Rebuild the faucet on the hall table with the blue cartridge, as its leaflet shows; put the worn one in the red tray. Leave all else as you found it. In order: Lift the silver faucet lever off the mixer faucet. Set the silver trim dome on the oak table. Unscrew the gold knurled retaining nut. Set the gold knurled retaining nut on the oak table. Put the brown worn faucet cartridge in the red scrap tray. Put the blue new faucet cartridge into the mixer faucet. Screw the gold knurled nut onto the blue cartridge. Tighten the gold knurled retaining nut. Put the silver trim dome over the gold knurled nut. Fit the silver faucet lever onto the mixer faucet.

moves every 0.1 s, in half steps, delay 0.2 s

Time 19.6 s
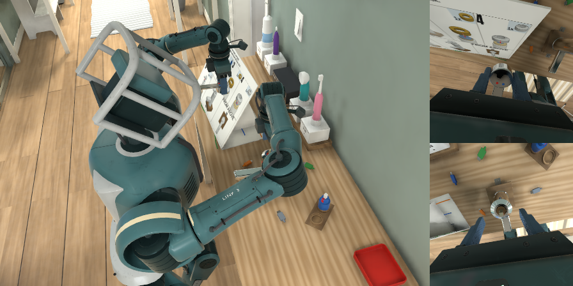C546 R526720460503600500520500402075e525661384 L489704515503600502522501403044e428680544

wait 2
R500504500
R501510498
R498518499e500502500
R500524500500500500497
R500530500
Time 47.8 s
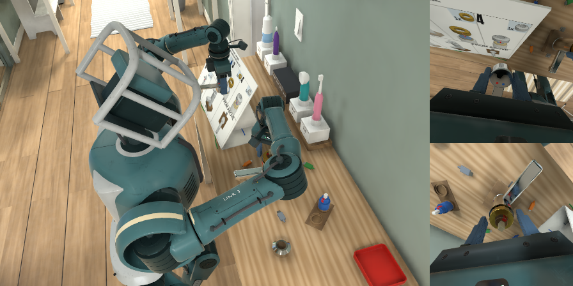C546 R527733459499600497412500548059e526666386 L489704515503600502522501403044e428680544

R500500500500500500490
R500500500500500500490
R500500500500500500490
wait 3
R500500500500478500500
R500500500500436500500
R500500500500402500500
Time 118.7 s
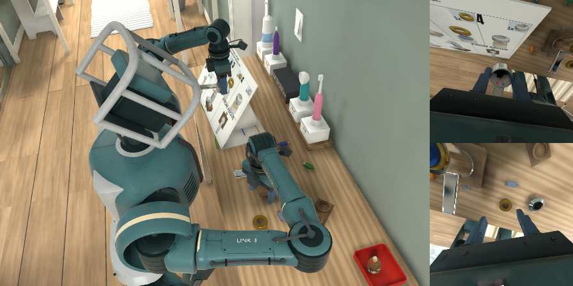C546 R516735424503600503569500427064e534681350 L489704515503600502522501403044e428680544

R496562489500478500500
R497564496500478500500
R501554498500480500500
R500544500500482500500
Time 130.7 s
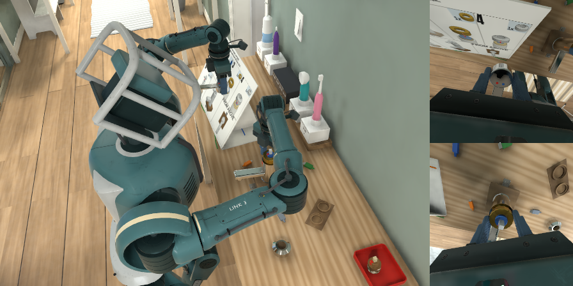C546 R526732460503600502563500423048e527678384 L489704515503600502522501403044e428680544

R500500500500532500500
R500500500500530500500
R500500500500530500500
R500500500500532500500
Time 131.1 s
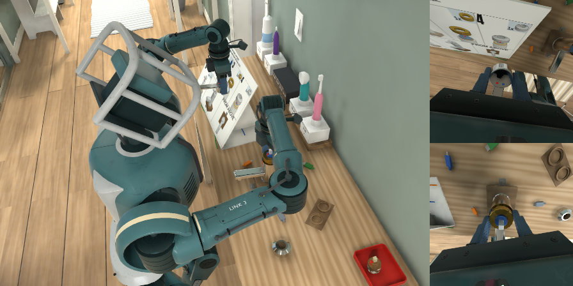C546 R526732460503600501544500410048e527678384 L489704515503600502522501403044e428680544

R500500500500532500500
R500500500500532500500
R500500500500530500500
R500500500500526500500
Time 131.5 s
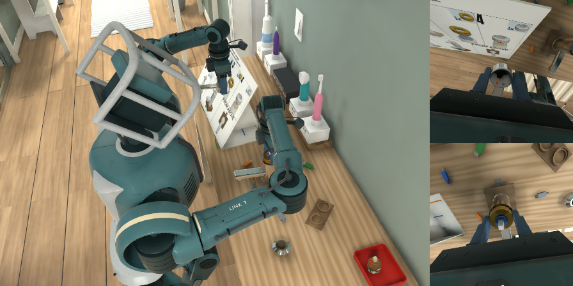C546 R526732460503600500522500402048e527678384 L489704515503600502522501403044e428680544

R500500500500516500500
hold
hold
R500500500500510500500
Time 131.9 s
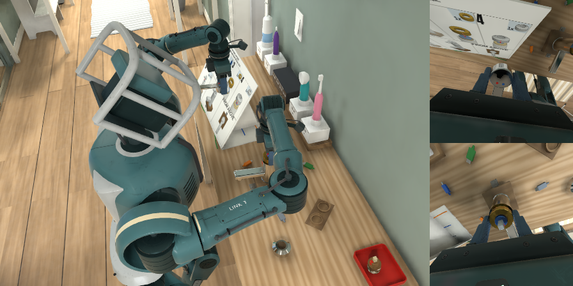C546 R526732460503600500504500400048e527678384 L489704515503600502522501403044e428680544

R500500500500538500500
R500500500500566500500
R500500500500578500500
R500500500500578500500
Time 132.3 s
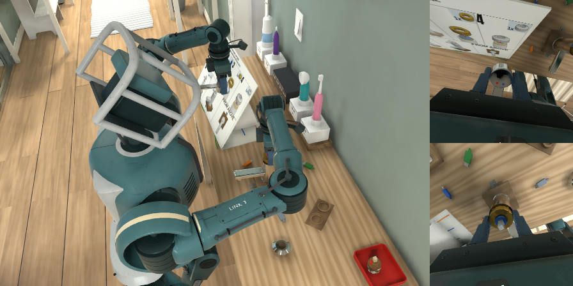C546 R527732460503600499491500400048e527678384 L489704515503600502522501403044e428680544

R500500500500580500500
R500500500500580500500
R500500500500578500500
R500500500500580500500
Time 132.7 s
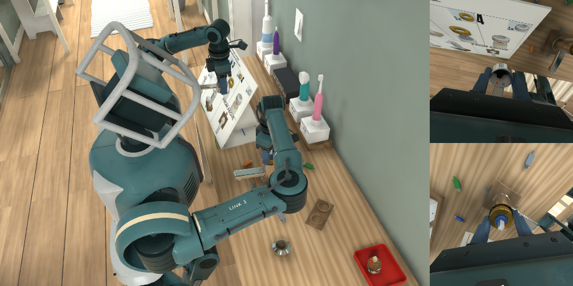C546 R527732460503600498444500417048e527677384 L489704515503600502522501403044e428680544

R500500500500580500500
R500500500500580500500
R500500500500578500500
R500500500500578500500
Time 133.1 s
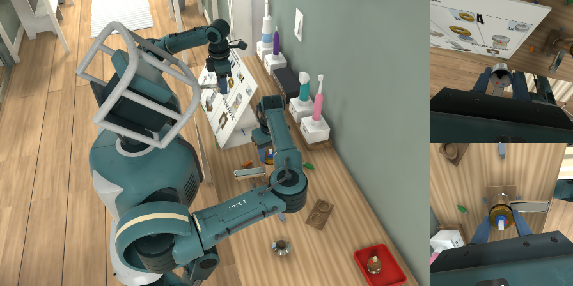C546 R527732459501600497405500469048e527677384 L489704515503600502522501403044e428680544

R500500500500580500500
R500500500500580500500
R500500500500580500500
R500500500500580500500
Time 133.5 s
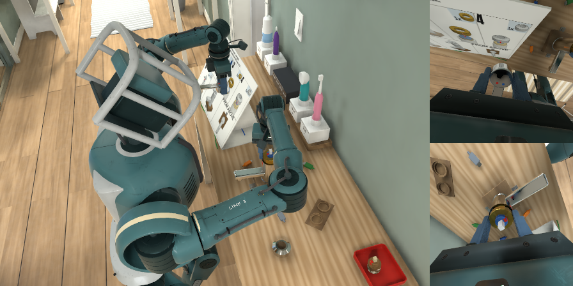C546 R527732459499600497404500527048e527676384 L489704515503600502522501403044e428680544

R500500500500580500500
R500500500500580500500
R500500500500580500500
R500500500500580500500
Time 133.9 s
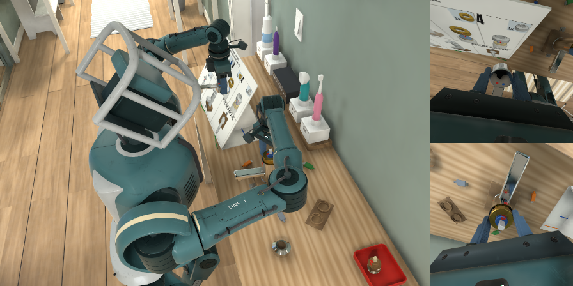C546 R526732458497600498435500576048e527676384 L489704515503600502522501403044e428680544

R500500500500580500500
R500500500500578500500
R500500500500580500500
R500500500500580500500
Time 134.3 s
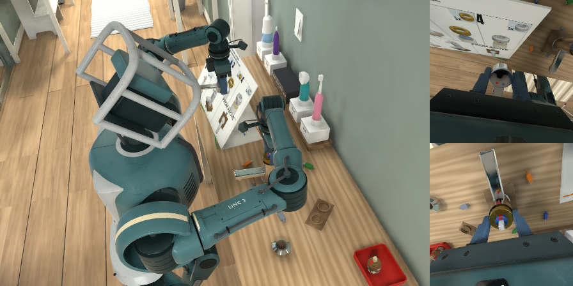C546 R526732459497600500488500599048e527675384 L489704515503600502522501403044e428680544

R500500500500580500500
R500500500500580500500
R500500500500580500500
R500500500500580500500
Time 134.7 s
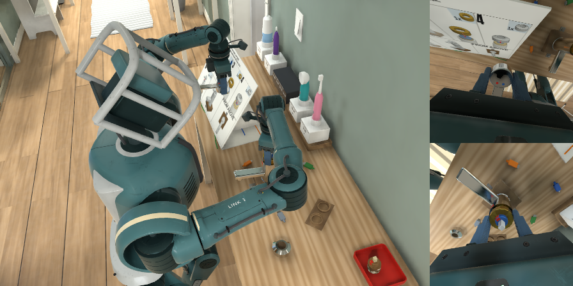C546 R525732459497600502545500589048e527675384 L489704515503600502522501403044e428680544

R500500500500556500500
hold
R500500500500504500500
hold
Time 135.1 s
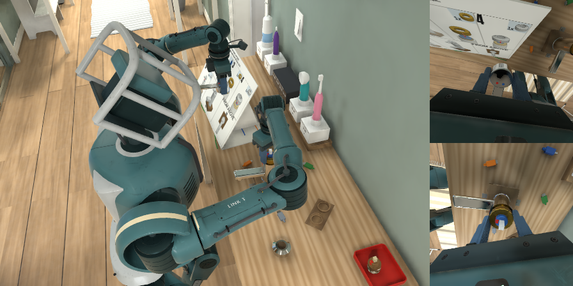C546 R525732459498600503584500555048e527674384 L489704515503600502522501403044e428680544

R500500500500500500524
hold
hold
hold
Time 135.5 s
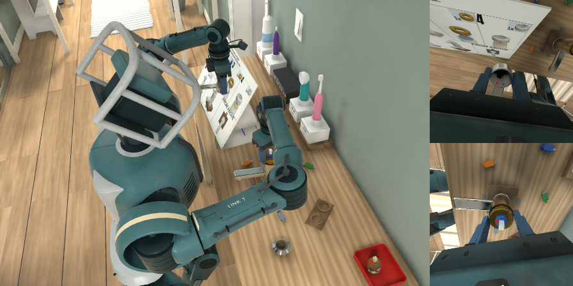C546 R525732459499600503585500553056e527674384 L489704515503600502522501403044e428680544

hold
hold
R500500500500486500500
R500500500500440500500
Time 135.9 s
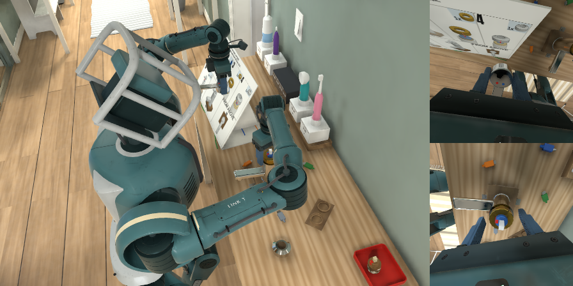C546 R525732459499600503585500553072e527674384 L489704515503600502522501403044e428680544

R500500500500398500500
R500500500500382500500
R500500500500378500500
R500500500501378498500
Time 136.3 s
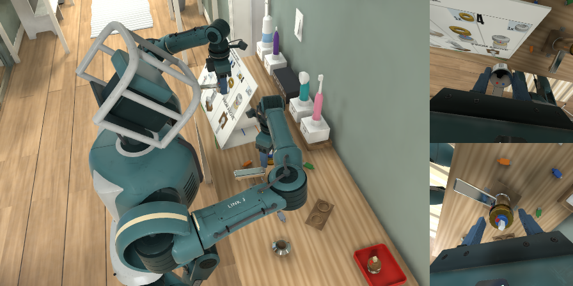C546 R525732459497600502548500588072e527675384 L489704515503600502522501403044e428680544

R500500500501380498500
R500500500500378500500
R500500500500378500500
R500500500500378500500
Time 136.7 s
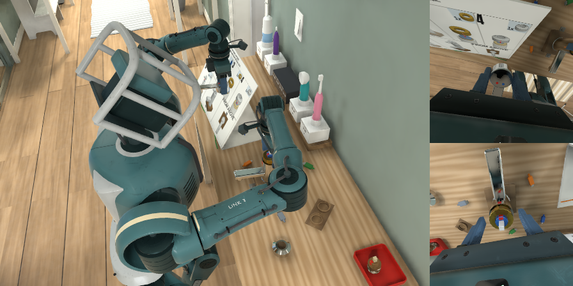C546 R526732458497600499462500592072e527675384 L489704515503600502522501403044e428680544

R500500500500378500500
R500500500500378500500
R500500500500378500500
R500500500500378500500
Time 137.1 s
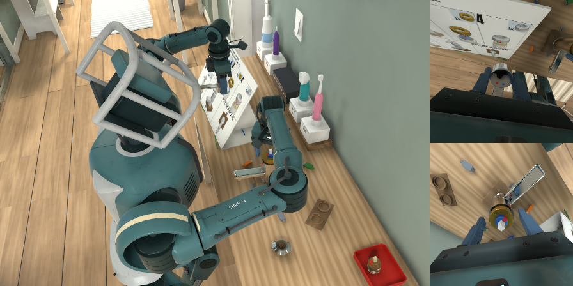C546 R527732459499600497404500527072e527676384 L489704515503600502522501403044e428680544

R500500500501394498500
R500500500501438498500
R500500500500480500500
hold
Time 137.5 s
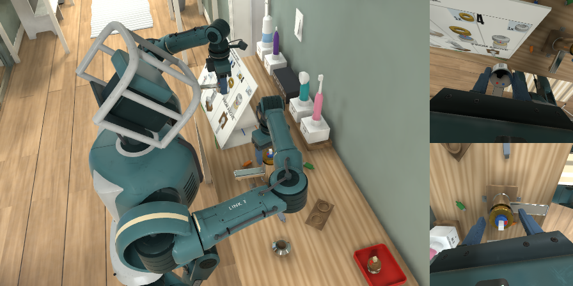C546 R527732459502600498414500450072e527677384 L489704515503600502522501403044e428680544

R500500500
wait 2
R500500500500500500460
R500500500500500500460
R500500500500500500460
